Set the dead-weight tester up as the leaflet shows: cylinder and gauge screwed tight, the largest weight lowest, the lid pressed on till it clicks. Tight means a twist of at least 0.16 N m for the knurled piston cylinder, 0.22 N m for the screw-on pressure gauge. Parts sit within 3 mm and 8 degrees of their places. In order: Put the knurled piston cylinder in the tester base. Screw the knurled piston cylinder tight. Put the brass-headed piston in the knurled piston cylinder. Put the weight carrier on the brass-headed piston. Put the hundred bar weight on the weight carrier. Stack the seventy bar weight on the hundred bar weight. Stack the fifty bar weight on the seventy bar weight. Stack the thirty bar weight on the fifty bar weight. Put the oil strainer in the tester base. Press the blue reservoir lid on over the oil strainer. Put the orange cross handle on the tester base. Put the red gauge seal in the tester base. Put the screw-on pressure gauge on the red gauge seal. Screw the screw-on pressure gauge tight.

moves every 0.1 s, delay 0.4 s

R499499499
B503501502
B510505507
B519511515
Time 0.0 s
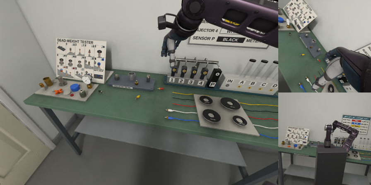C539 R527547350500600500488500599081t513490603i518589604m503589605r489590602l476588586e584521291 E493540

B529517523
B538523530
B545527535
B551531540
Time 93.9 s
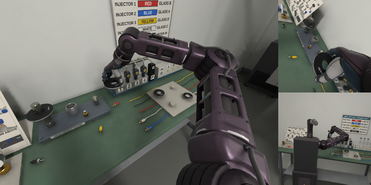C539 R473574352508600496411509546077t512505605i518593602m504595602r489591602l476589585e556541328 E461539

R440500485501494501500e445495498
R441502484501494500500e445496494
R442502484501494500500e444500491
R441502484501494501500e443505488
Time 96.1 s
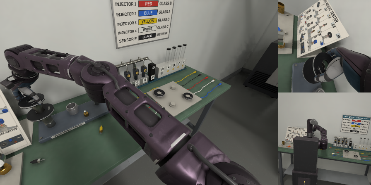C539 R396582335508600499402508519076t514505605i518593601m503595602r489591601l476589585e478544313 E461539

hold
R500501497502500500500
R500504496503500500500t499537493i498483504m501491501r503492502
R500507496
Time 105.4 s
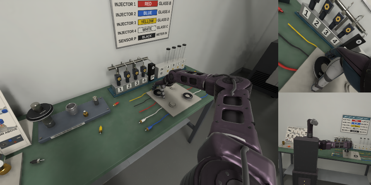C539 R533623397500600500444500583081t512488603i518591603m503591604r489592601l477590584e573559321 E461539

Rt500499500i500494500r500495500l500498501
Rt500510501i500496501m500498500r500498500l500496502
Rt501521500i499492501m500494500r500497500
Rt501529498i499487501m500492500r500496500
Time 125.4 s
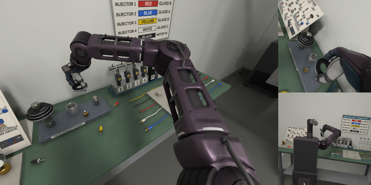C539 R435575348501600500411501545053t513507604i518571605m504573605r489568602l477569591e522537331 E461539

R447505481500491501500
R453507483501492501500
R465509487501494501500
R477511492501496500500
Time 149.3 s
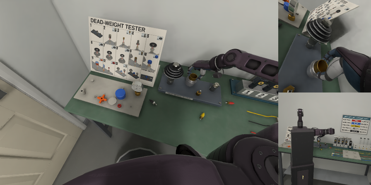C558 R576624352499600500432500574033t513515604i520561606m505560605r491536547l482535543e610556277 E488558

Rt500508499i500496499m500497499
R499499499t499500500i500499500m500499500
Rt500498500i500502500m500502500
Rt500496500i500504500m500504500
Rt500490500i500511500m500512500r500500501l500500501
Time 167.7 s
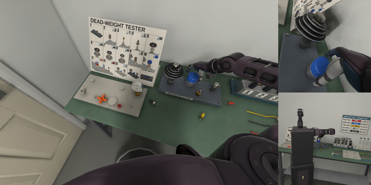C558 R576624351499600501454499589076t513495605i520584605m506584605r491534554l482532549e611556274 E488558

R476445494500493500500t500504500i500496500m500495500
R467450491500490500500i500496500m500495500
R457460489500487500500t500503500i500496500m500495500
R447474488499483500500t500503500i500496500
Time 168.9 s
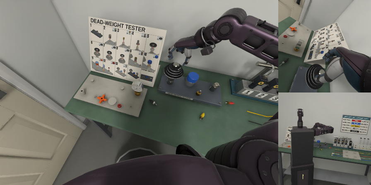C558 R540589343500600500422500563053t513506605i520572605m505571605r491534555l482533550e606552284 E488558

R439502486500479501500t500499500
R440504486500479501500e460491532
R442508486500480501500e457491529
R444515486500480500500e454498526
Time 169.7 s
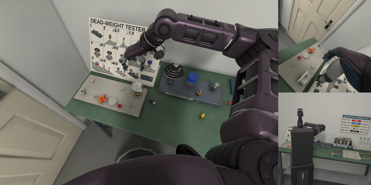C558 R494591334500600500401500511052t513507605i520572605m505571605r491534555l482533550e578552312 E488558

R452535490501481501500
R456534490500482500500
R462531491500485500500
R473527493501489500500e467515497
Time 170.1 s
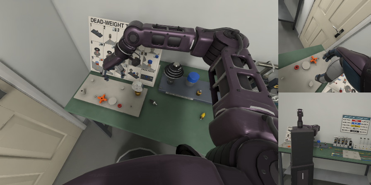C558 R473601330501600500401501483052t513507605i520572605m505571605r491534555l482533550e559557320 E488558

R483522495501493501500e479510497
R493514497e491506498
R498506499
hold
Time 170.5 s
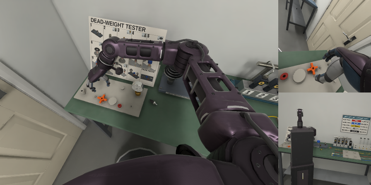C558 R456614326501600499408500460052t513507605i520572605m505571605r491534555l482533550e539567321 E488558

hold
hold
hold
hold
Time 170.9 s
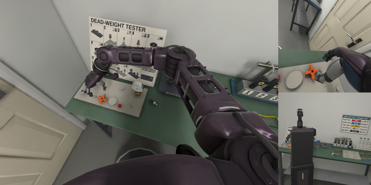C558 R452621326500600500411500454052t513507605i520572605m505571605r491534555l482533550e534570320 E488558

hold
R500500498
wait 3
R501513500
R501527500
R501535499
R500533499
R499527499
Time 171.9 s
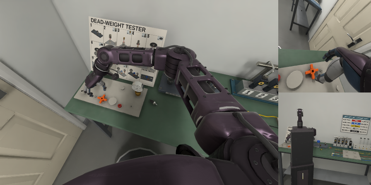C558 R452621326500600500411500455052t513507605i520572605m505571605r491534555l482533550e534570320 E488558

R500520499
R500511500
R500504499
hold
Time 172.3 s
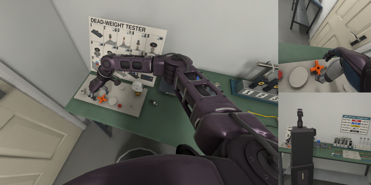C558 R453633326500600500411500455052t513507605i520572605m505571605r491534555l482533550e533577318 E488558

Rt500506500i500495500m500494500
Rt500512500i500489500m500488500
Ri500488500m500488500
Rt500511500i500488500m500488500
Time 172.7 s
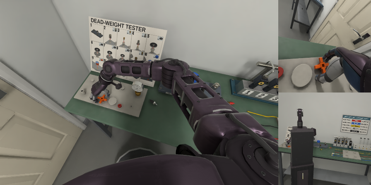C558 R453638326500600500411500455052t513507605i520572605m505571605r491534555l482533550e532580317 E488558

Rt500509500i500494500m500495500
Rt500498500i500496500m500497500
Rt500505499i500497499m500498499
Rt501511497i499494498m500495498r500500498l500500498
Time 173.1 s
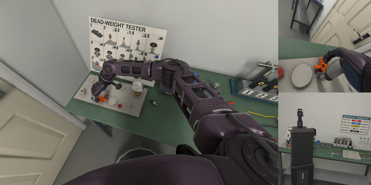C558 R453638326500600500411500455033t513517605i520562606m505561605r491534555l482533550e532580317 E488558

Rt502517495i499494498m500494497l501500498
Rr500500498
Rt501515496i500492498m499491497r500500498l501500498
Rr500500498
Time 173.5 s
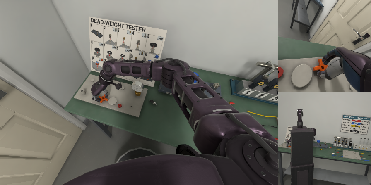C558 R453638326500600500411500455027t513518605i520557606m505557606r491534555l482533550e533580317 E488558

Rr500500498l500500498
Rr500500498l500500498
hold
Rr500500498l500500498
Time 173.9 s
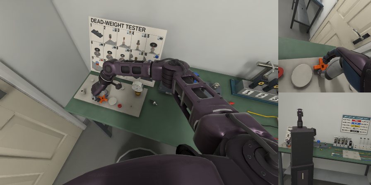C558 R453638326500600500411500455023t513521604i519557605m506557605r491534553l483533548e533580317 E488558

R500498499
R500497499r500501498l500501498
R500493499
R500489499
R507483496
R521476492r500501499l500501500e527483507
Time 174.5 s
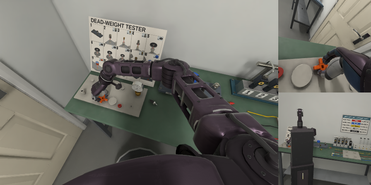C558 R453638326500600500411500455023t513521604i520556605m506556605r492534549l482533544e533580317 E488558

R536473488
R546476484500499500500
R551480481
R553482481
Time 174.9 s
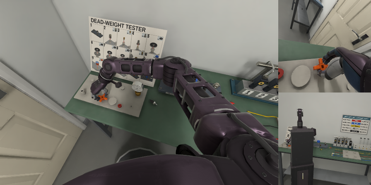C558 R454634326500600500411500455023t513521604i520556605m506556605r492535548l482534543e535578318 E488558

R555484483499499499500
R557487486e554487484
R559490491499498499500
R559494496
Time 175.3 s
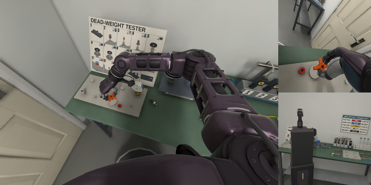C558 R469625320499600501411500454023t513521604i520556605m506556605r492536547l482535543e552572319 E488558

R559497500
R559499501
R559500501499499499500
R559500502500498499500
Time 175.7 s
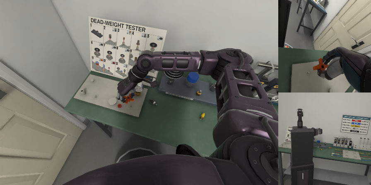C558 R491620315500600501412500453023t513521604i520556605m506556605r492536547l482535543e574567313 E488558

R559501503
R560500505
R559500506499499500500
R558500507
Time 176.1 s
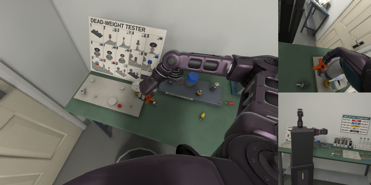C558 R514619316500600501412500452023t513521604i520556605m506556605r492536547l482535543e592565301 E488558

R555500510500499499500
R555500514500499499500
R550500516e505493493
R542500516500499499500e502495497
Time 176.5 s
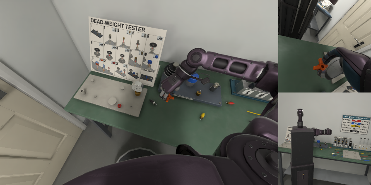C558 R538619318500600501413500451023t513521604i520556605m506556605r492536547l482535543e603561288 E488558

R535500515500499499500e499492504
R532501515500499499500
R534503517500499499500e494485512
R535506517500499499500
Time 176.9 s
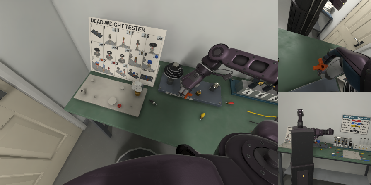C558 R559619322499600500414499450023t513521604i520556605m506556605r492536547l482535543e608559281 E488558

R530508514501499499500
R520510509
R509509503
R502505500
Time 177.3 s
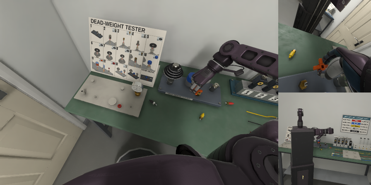C558 R573620328499600500414499448023t513521604i520556605m506556605r492536547l482535543e607556283 E488558

R499502499
hold
hold
hold
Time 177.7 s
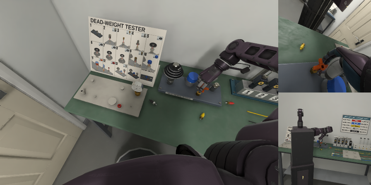C558 R582623333499600500415500448023t513521604i520556605m506556605r492536547l482535543e604552287 E488558

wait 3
R498501499499499501500
R497503499499499502500
R497503499
Re496495505
Re496495504
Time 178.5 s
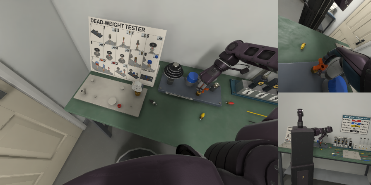C558 R582624333500600501415500448023t513521604i520556605m506556605r492536547l482535543e604552288 E488558

Re496495504
Re496495504
Re496495504
Re496495504
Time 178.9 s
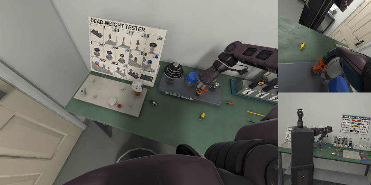C558 R581625333498600500415498447023t513521604i520556605m506556605r492536547l482535543e603552289 E488558

Re497495505
Re497496504
Re497496504
Re497496504
R499500499
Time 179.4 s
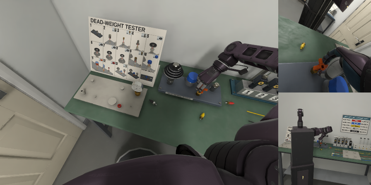C558 R581625333498600500415498447023t513521604i520556605m506556605r492536547l482535543e603552289 E488558

R499501499499499500500t500515496i500493499
R499503498
R499505499e497499505
R499506499
R500506499
R500506498
R499506499
R499506499
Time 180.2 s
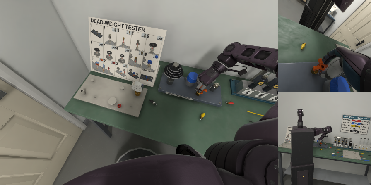C558 R581626332498600498416497446023t513521604i520556606m506556605r492536547l482535543e602552290 E488558

R499506499
R499505499
R499504499
hold
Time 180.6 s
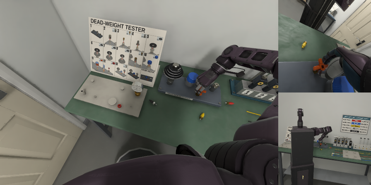C558 R582629332498600499416497446023t512521604i520556606m506556605r492536547l482535543e602553291 E488558

R499499499
hold
hold
hold
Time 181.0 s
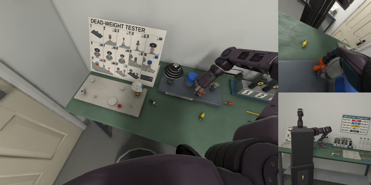C558 R582631332498600499416497446023t512521604i520556606m506556605r492536547l482535543e601554291 E488558

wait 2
Rt501510498i500496499m499495498
Rt500502500i500499500m500499500
Rt500499500i500502500m500502500
Rt500497500i500504500m500504500
Rt500494500i500508500m500507500r500500501l500500501
Rt500486499i500516499m500515499l501498502
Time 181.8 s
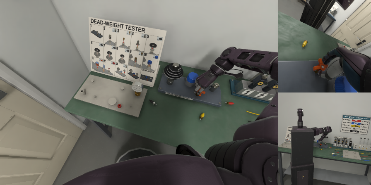C558 R582631332498600499416498446023t512520604i520556606m505556605r492536547l482535543e601554291 E488558

Rt500490500i500512500m500511500r500498505l500499502
Rt500495500i500506500r500499504l500499504
Rm500501500l500499504
Ri500499500r500500502l500500503
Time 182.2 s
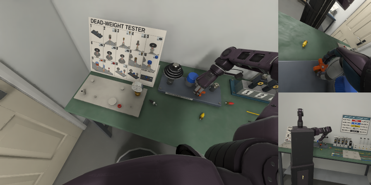C558 R582631332498600499416498446034t512515605i520562606m506562606r492536548l482535544e601554291 E488558

R499499500
Rr500500502l501500501
R499498500
R499496499r500500502
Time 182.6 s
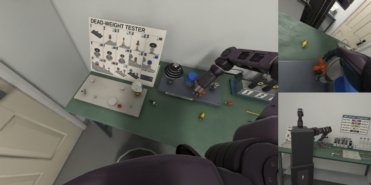C558 R582631332498600499416498446051t512508604i520571606m506571605r492535552l482533548e601554291 E488558

R499493499l500500501
R499490499
R499485499
R499477499
R499475499
R499482499e498481501
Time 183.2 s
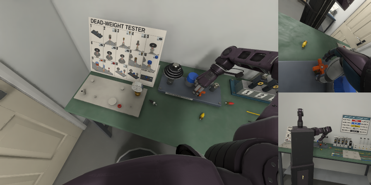C558 R582630332498600499416498446051t512508604i520571606m506571605r492534555l482533549e601554291 E488558

Re497487503
hold
hold
hold
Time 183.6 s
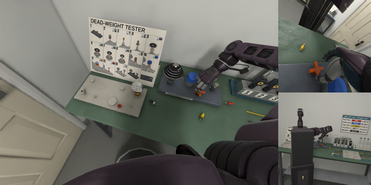C558 R581623332498600499416498446051t512508604i520571606m506571605r492534555l482533550e603550289 E488558

hold
hold
Rt500497500i499503500m499493498
Rt501491500i497510500m498481489
